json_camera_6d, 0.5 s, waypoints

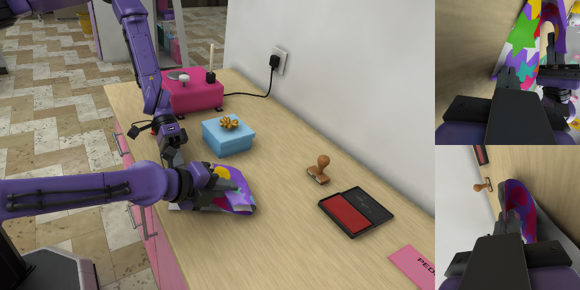R 28 98 642, 76 14 63, -45 81 37, 6. L -94 73 720, 34 91 -22, 31 -33 -89, 3. Camera 517, 7 -79 -60
{"right": {"position": [0.028, 0.098, 0.642], "rotation": [0.466, 0.565, -0.681, -0.451, 0.814, 0.366], "gripper": 0.006}, "left": {"position": [-0.094, 0.073, 0.720], "rotation": [0.884, -0.238, 0.402, 0.315, -0.331, -0.890], "gripper": 0.003}}

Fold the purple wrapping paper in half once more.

{"right": {"position": [0.028, 0.099, 0.642], "rotation": [0.466, 0.565, -0.681, -0.451, 0.814, 0.367], "gripper": 0.001}, "left": {"position": [-0.092, 0.070, 0.721], "rotation": [0.975, -0.078, 0.210, 0.177, -0.309, -0.935], "gripper": 0.007}}
